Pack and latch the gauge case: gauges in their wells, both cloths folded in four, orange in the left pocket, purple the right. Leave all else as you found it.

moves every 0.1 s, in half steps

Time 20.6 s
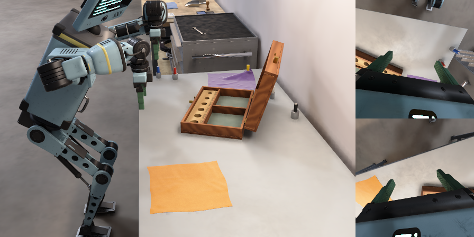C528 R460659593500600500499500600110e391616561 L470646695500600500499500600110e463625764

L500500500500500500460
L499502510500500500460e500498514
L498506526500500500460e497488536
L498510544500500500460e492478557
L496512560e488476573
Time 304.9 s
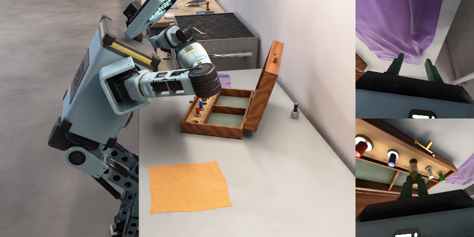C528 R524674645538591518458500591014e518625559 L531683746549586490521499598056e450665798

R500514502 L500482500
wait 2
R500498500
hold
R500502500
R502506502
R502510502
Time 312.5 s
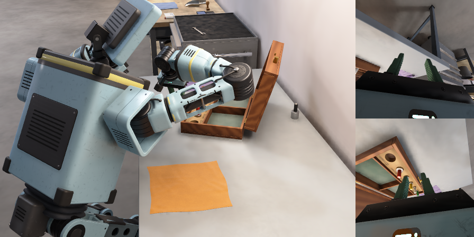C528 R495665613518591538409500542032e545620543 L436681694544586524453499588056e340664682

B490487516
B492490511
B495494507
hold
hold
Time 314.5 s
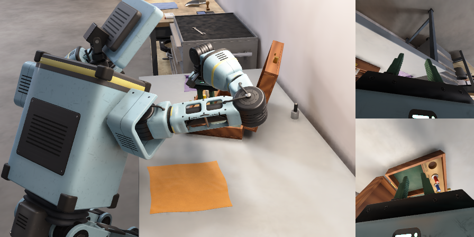C528 R524662585509599513409503541032e549629510 L431681689543586526449500586056e336664674

R556502419495480493500
R552504416497478494500
R550504416497478494500
R550504414497478492500
R550504416497478492500
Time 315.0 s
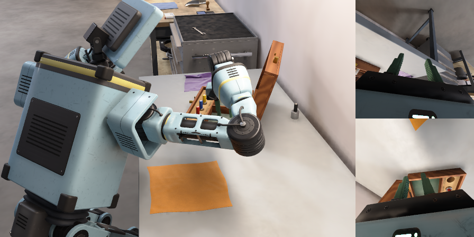C528 R538663562512599512403509521032e541639485 L431681689543586526449500586056e336664674

R550504416497478492500
R545504424497480494500
R539504437499482494500
R531502454499486496500
R521502467499492496500
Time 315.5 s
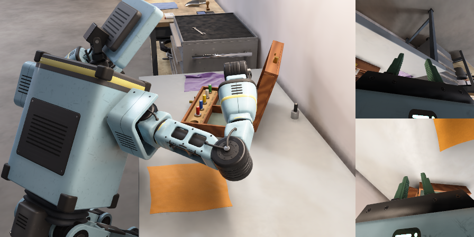C528 R549664544515598513401515505032e530645469 L431681689543586526449499586056e336664674

R510500483498496498500
R503500494
hold
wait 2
R502500502
R507502507503498496500
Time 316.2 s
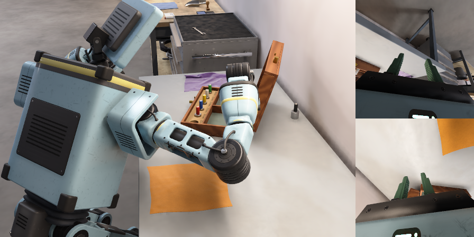C528 R551664541516598513401516502032e529646467 L431681689543586526449499586056e337664674

R516502512505496493500
R526504516507494491500
R535504521510492487500
R547504525512492484500
R555502528513490480500
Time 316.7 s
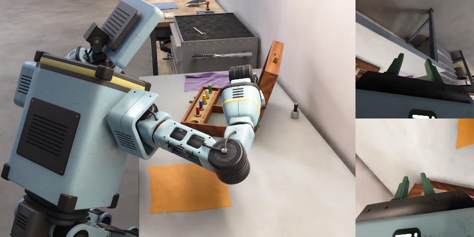C528 R558665546523595520403524498032e528646467 L431681689543586526449499586056e337664674

R563502529514486474500
R570500530512484469500
R579498529509482463500
R583494528508478457500
R585492524505476452500
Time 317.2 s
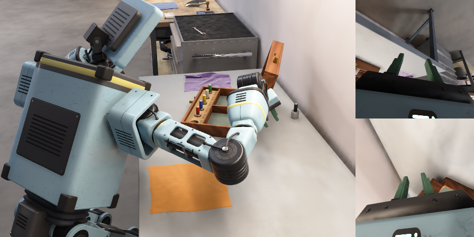C528 R579665555547581537417554487032e528646466 L431681689543586526449499586056e337664674

R586488520501474450500
R582484518496472445500e496508497 Le500500498
R579482515492470440500
R571482514487468438500
R561486513481468437500
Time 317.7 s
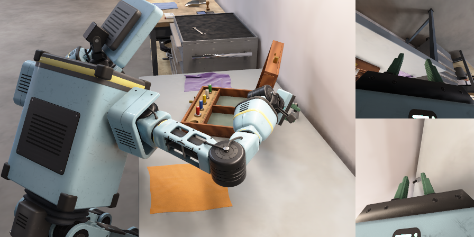C528 R599661559568556548454583468032e527647466 L431681689543586526449499586056e337664673

R549484513477466434500
R537488513475464436500e493506495
R524494514471464435500e493508495
R512500514468464439500e494506497
R500508514468464441500
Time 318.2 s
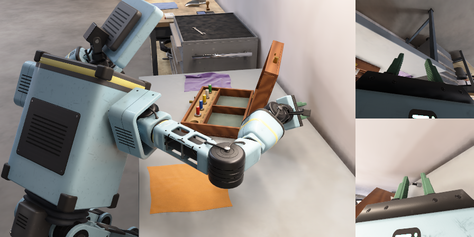C528 R610659564572523565527577442032e526647464 L431681689543586526449499586056e337664674

R492516513467464445500
R482524514467464449500
R476528513470466453500
R474532511472468458500
R473534506475468462500
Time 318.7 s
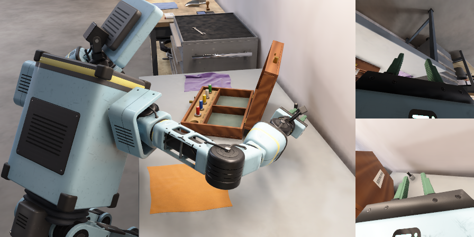C528 R605665567557513581574534443032e525647463 L431681689543586526449499586056e337664674

R471536504476470466500
R471534502480474473500
R474532500483478477500
R480526499486484482500
R484520500490488488500
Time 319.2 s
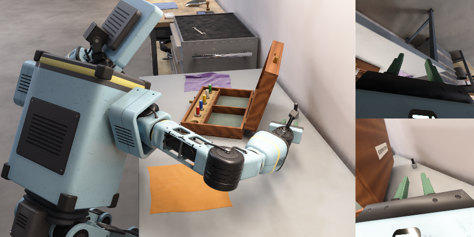C528 R598674567541516590591504458032e524648463 L431681689543586526449499586056e337664674

R490512501495492493500
R496504499498496498500
hold
hold
R500500500
hold
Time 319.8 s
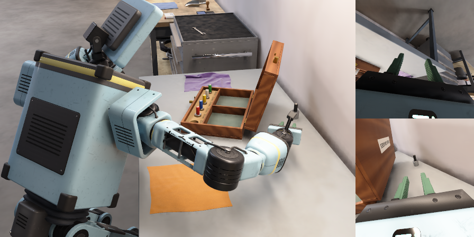C528 R596676567538517591592500462032e524648463 L431681689543586526449499586056e337664674

R503502508
R507502519
R516506532
R520508543
R521508551
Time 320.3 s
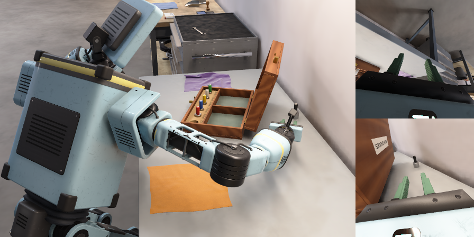C528 R600677575538517591592501462032e529649468 L431681689543586526449499586056e337664674

R523510554500500498500
R524510558
R526508558
R526508556
R526508556e538474560 Le500500498
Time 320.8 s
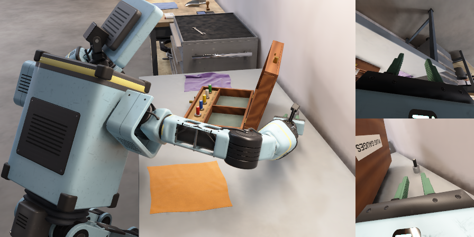C528 R606679591537517591593500462032e540646482 L431681689543586526449499586056e337664674

R525508554e532488557
R524514556e530498559
R519510551e523500550 Le498494500
R514502532500500500500e514500530
R506500513
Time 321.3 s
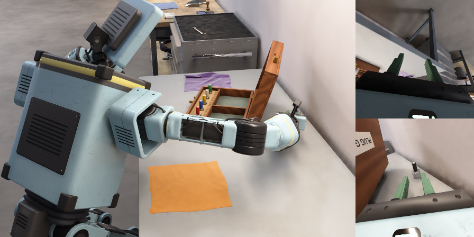C528 R611681602537517591593500462032e546644494 L431681689543586526449499586056e337664674

R503500505
hold
hold
hold
R500500502
R503502506
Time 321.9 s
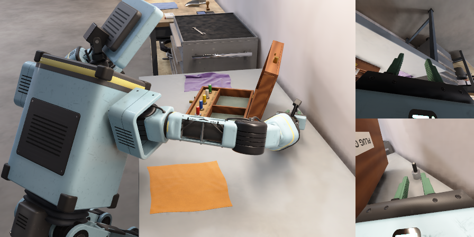C528 R611681602537517591593500462032e546644495 L431681689543586526449499586056e337664674

R505502511
R505502511
R505502511500498500500
R507502511
R507500511
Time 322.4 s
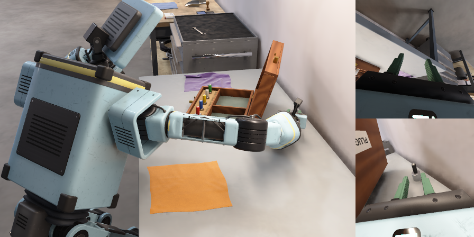C528 R613682605537517592593500463032e548644499 L431681689543586526449499586056e337664674

R505502511
R505502509
R505502509
R505502511500498500500
R503502510
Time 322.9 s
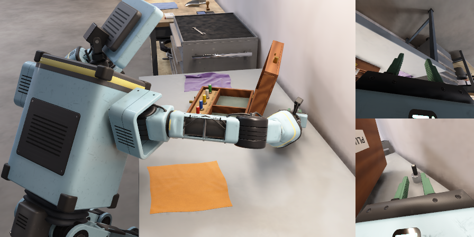C528 R614682608536517592593500464032e549644502 L431681689543586526449499586056e337664674

R505502509
R505502509
R505502511
R505502511500498500496
R505502511
